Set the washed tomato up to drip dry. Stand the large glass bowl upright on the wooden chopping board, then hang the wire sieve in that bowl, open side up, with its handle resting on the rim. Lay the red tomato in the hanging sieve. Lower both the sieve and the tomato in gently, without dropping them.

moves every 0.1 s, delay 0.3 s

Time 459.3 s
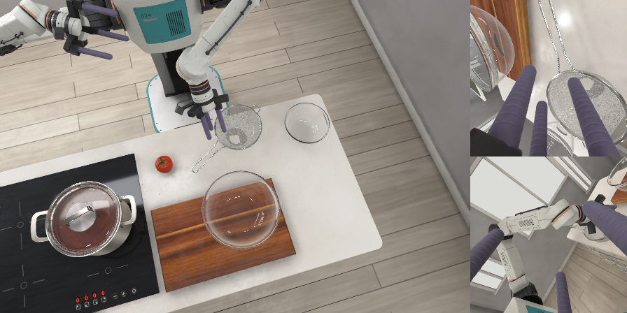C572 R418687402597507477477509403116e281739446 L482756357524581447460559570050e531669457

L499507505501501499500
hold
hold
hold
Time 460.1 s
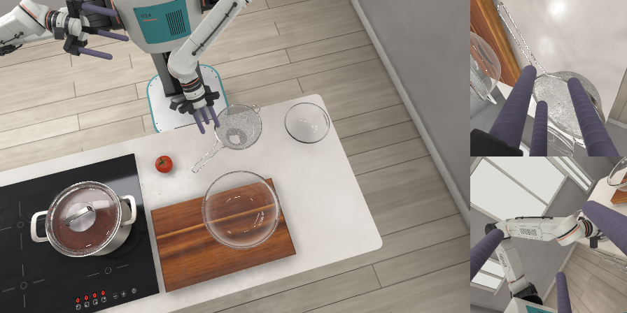C572 R418687402597507477477509403116e281738446 L478764365529581449473558577050e525667455

L512527504
L511526504
L509521503500500500500
L507516503
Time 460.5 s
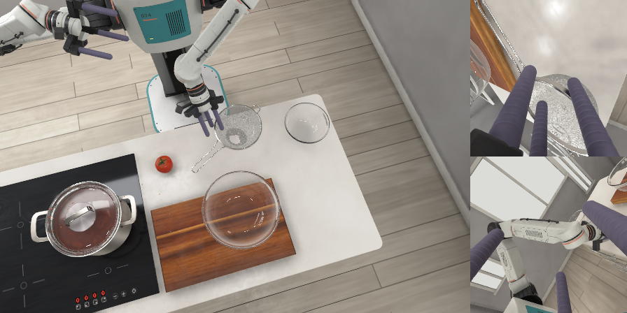C572 R418687402597507477477509403116e281738446 L482774366529581450473558577050e526669453

L505510503
L503505502
L502502502
hold
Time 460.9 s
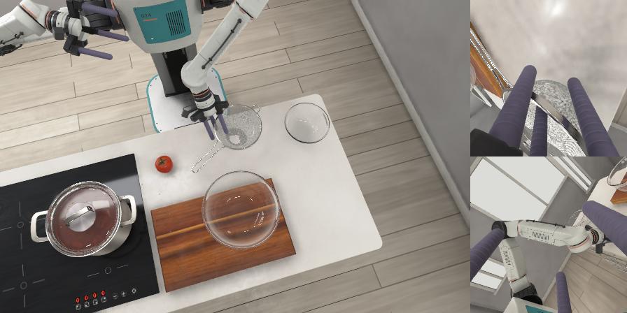C572 R418687402597507477477509403116e281738446 L486783367529581450473558577050e528672449

hold
L501499501500500500460
L501499501500500500460
L500499501500500500460
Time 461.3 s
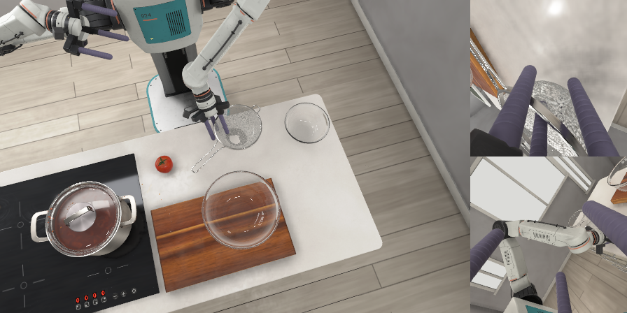C572 R418687402597507477477509403116e281738446 L486784367529581450473558577050e528673449

L500499501500500500478
hold
hold
hold
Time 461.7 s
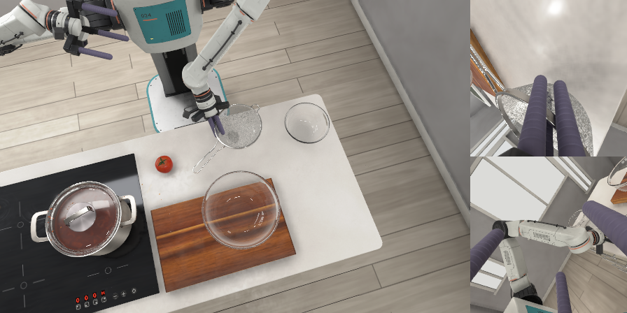C572 R418687402597507477477509403116e281738446 L486784367530581450473557577013e528673449

hold
L501494501
L501489501
L501482498
L501475495499501500500
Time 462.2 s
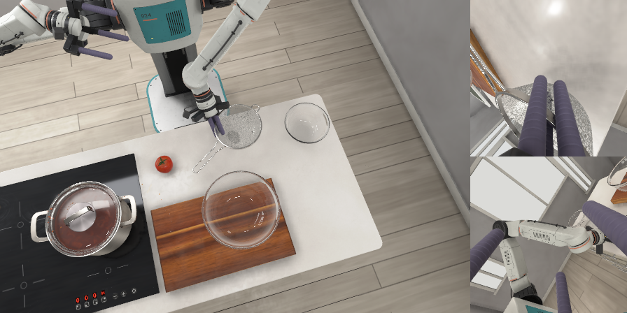C572 R418687402597507477477509403116e281738446 L486784367529581450473557577013e528673449

L501468489499502500500
L501465484499502500500
L501467481499502500500
L501472482499503500500
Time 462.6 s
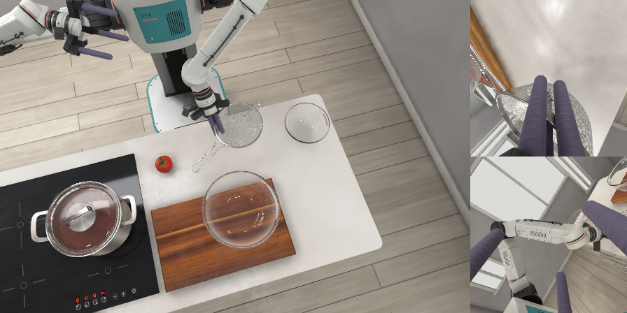C572 R418687402597507477477509403116e281738446 L486777365529581449473558577013e529671452

L501480486
L501487491499501501500
L501493497
hold
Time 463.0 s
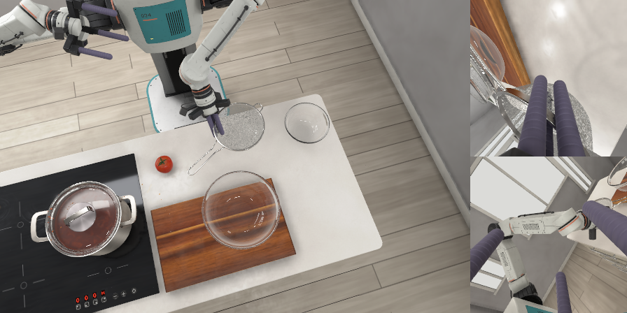C572 R418687402597507477477509403116e281738446 L486763357526581448476558578013e530669456

hold
hold
L500494497500501499500
L501487493500502500500
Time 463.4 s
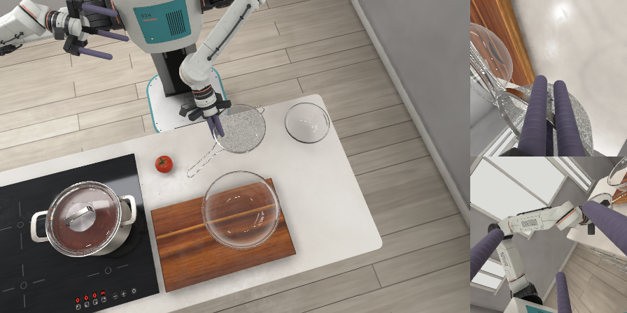C572 R418687402597507477477509403116e281738446 L486760355525581447476558578013e530669456

L501479487500502501500
L502472481499503501500
L502465475499504501500
L501462470499505501500
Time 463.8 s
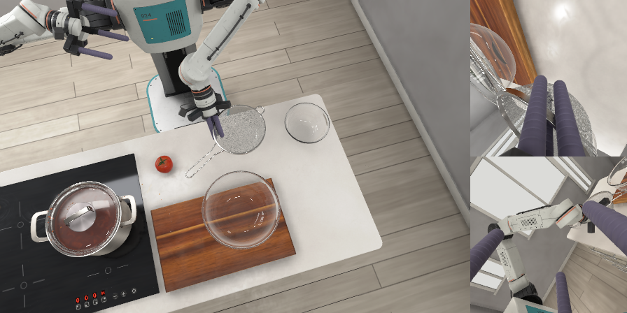C572 R418687402597507477477509403116e281738446 L486758353525581447477558578013e530669456

L501466465499505501500
L502472461498506502500
L503480457498507502500
L504488454498507502500
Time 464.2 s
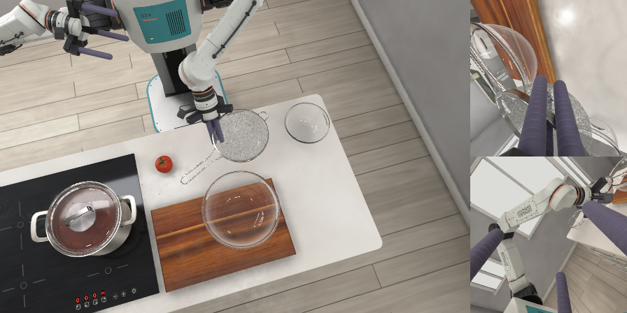C572 R418687402597507477477509403116e281738446 L487743342520581445481558579013e530670454

L503494451498507502500
L503498450498508503500
L503504454498507502500
L504509459498506502500
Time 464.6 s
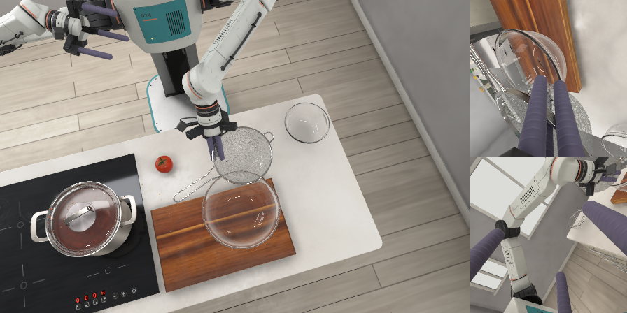C572 R418687402597507477477509403116e281738446 L487735322512582443487558581013e527676445

L504517469498505501500
L505524480498504501500
L505529491
L506532499
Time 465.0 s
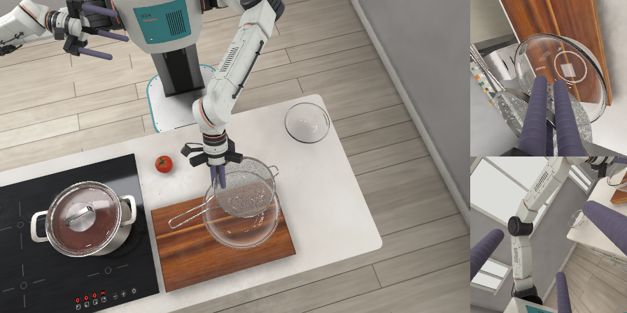C572 R418687402597507477477509403116e281738446 L488737301503582442494558581013e521688430

L504531502
L503526502e503509497
L502521502e501507497
L501515502e501507497
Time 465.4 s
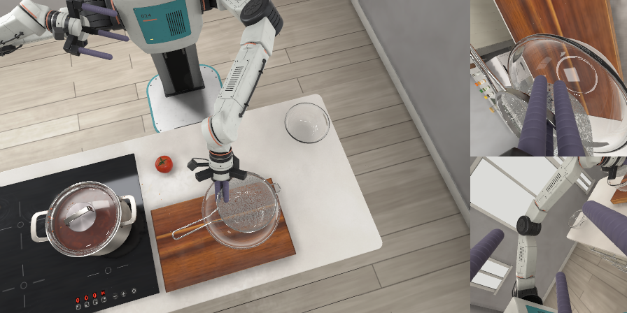C572 R418687402597507477477509403116e281738446 L491751295500581441496559581013e523697426

L501510502e500506497
L501506502e499505498
L501503502e499504498
L500501502e499503498
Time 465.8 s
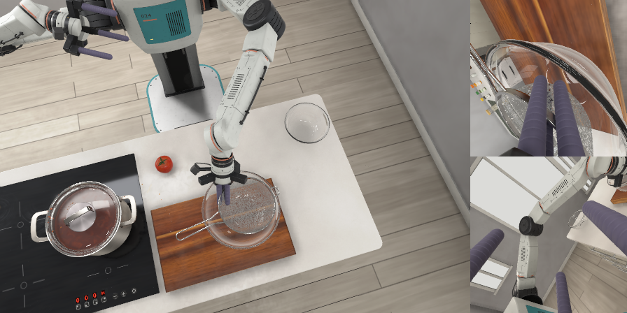C572 R418687402597507477477509403116e281739446 L491760295500581441496559581013e524699425

Le499502498
hold
L501499502
hold
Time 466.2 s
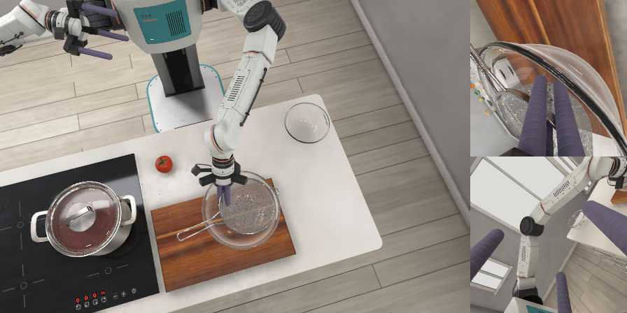C572 R418687402597507477477509403116e281739446 L491762295500581441496559581013e524700425

L501499501500500500515
hold
hold
hold
hold
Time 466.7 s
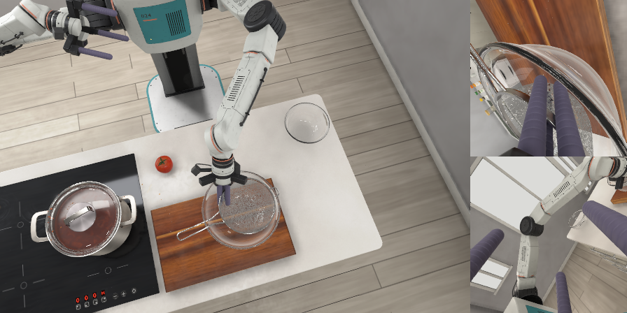C572 R418687402597507477477509403116e281738446 L491762295500581441496559581018e524700425

hold
L500495502
L498490503
L496482503
L494475504
L492468505
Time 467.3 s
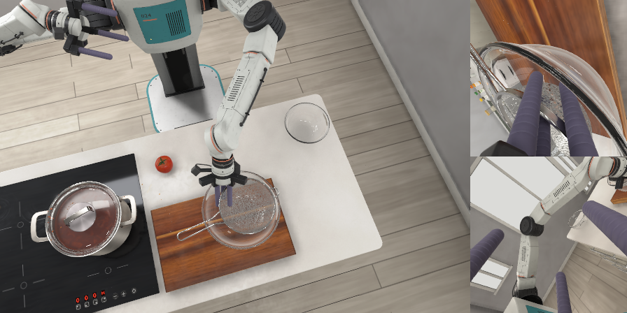C572 R418687402597507477477509403116e281738446 L491762295500581441496559581028e524700425

L489465507500500501500
L485467510501499503500
L481473516502498505500
L476485523502497507500
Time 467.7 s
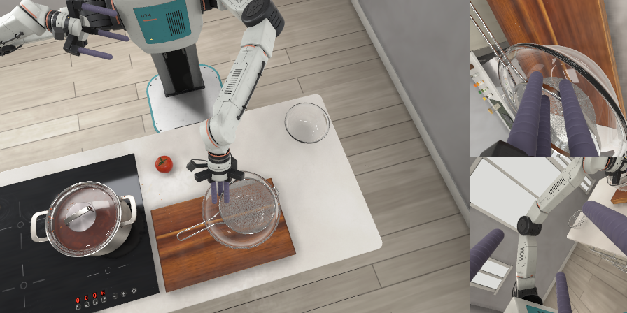C572 R418687402597507477477509403116e281738446 L488752296500581441496559581028e522695426

L471496528503496509500
L468507532504495510500e504491509
L466516534504494511515
L465521535504495511500
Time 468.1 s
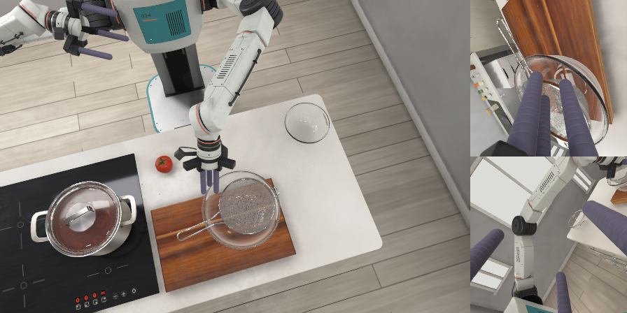C572 R418687402597507477477509403116e281738446 L479741303496582443489557582028e522689430

L465523534504495511532
L466524533504495512500
L466525533504495512517
L467526533504495511500
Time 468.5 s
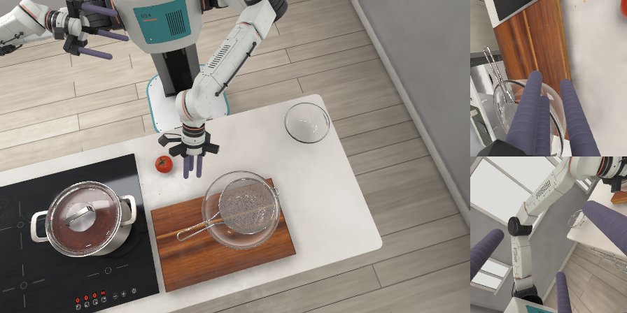C572 R418687402597507477477509403116e281738446 L462748319486584447472548583052e526686435

L467526532504496510507
L470523529503496510500
L475520524502497509500
L484514518502498506500e498503497
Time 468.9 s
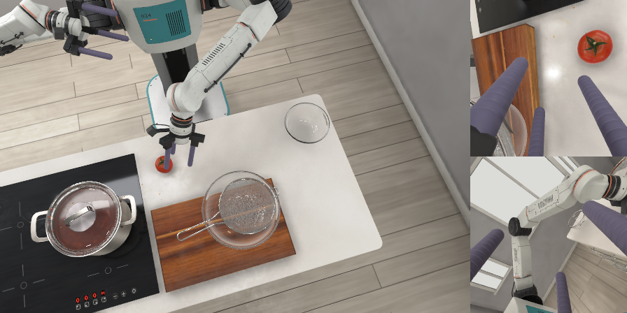C572 R418687402597507477477509403116e281738446 L447760333476583450458537583081e528688435

L490509511502499503500
L495503506501499502500
L499501503500500501500
hold
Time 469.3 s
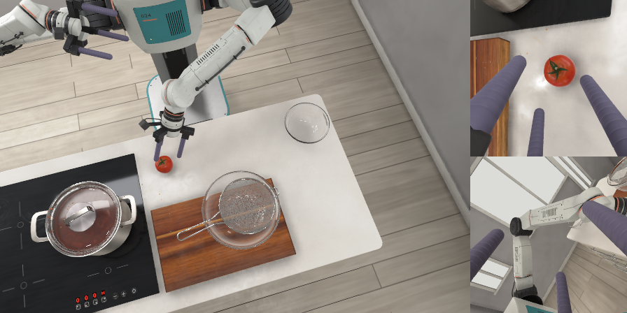C572 R418687402597507477477509403116e281738446 L437768342469582452451530582083e528688434

hold
L500502500
L498507498
L497513495
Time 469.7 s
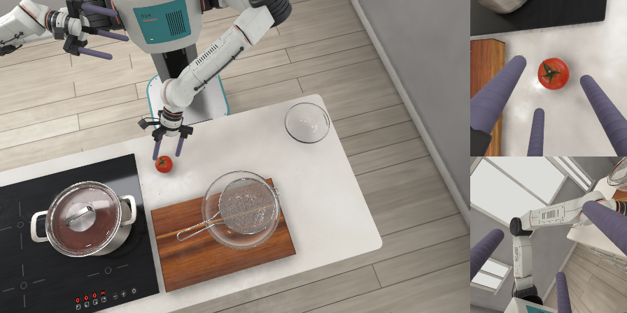C572 R418687402597507477477509403116e281738446 L436769343469582452450529582083e528689434

L496518493
L496521492
L496520493
L497517494
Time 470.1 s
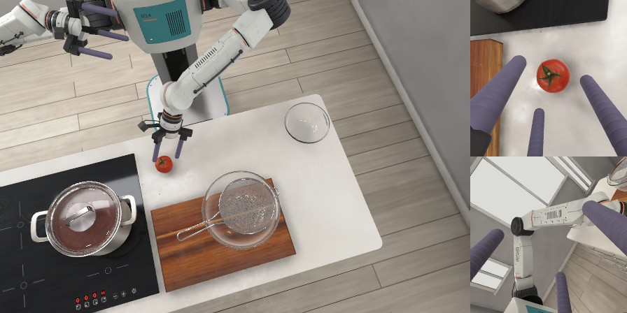C572 R418687402597507477477509403116e281738446 L435774341468582452450529582083e526692431

L498513495
L498511497
L498509498
L499506498
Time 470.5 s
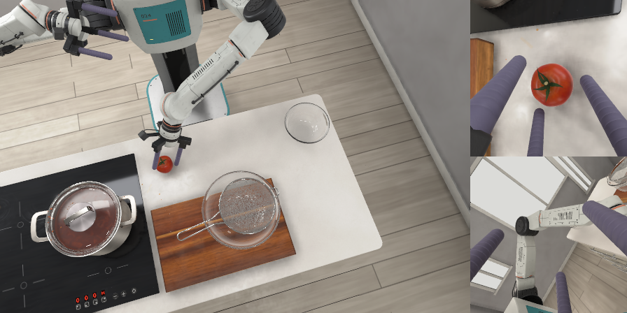C572 R418687402597507477477509403116e281738446 L433782337469582452450529582083e524695427

L500504499500500500475
L501503502
L502502504
L502500504
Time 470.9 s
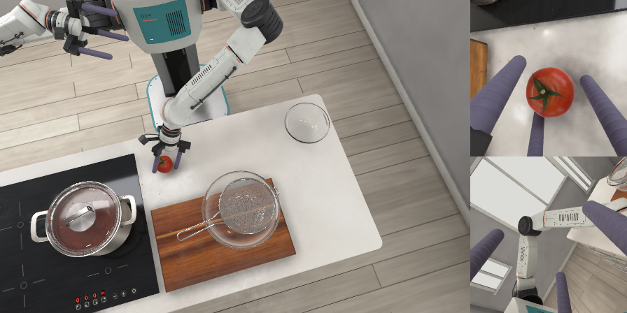C572 R418687402597507477477509403116e281738446 L432786336469582452450529582083e522698425

hold
hold
hold
L501495501500500500495
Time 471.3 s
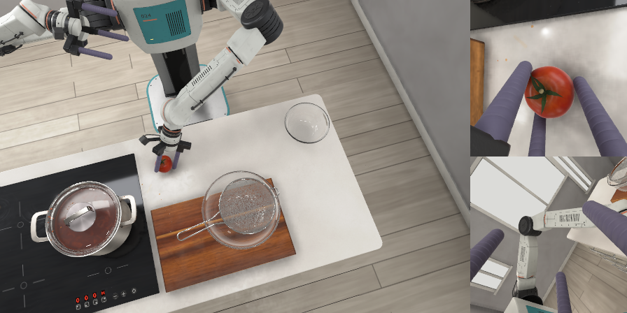C572 R418687402597507477477509403116e281738446 L432787336469582452450529582063e522698425

L501490501
L503482499499499500500
L507477498500498500500
L513472495500497500500
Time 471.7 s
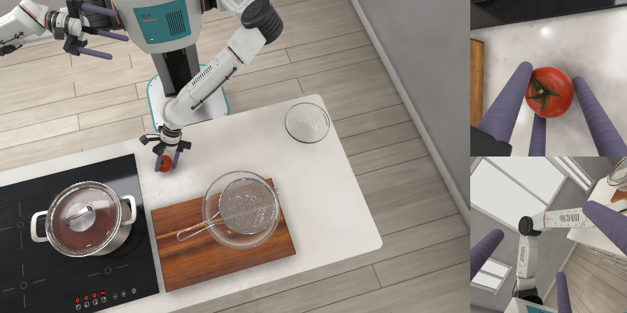C572 R418687402597507477477509403116e281738446 L432787336469582452450528582062e522698425

L519469492500496500500
L522473491501495500500
L521478490501494500500e502493506
L516483492500495500500e500494504
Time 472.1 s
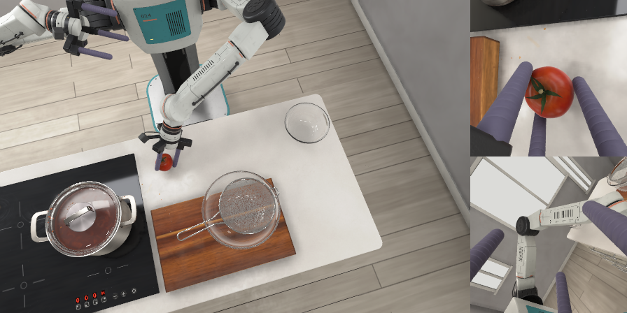C572 R418687402597507477477509403116e281738446 L436776334470582451447529580062e525693429

L510489496e501497502
L506494499
hold
hold
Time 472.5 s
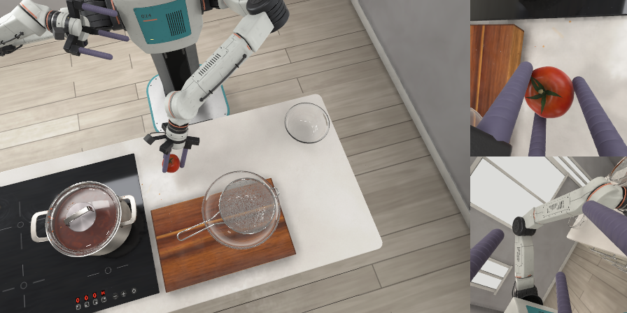C572 R418687402597507477477509403116e281738446 L444768330474583450442528576062e526691431

hold
L505495499500498500500
L510490496500497500500
L518484492500496500500
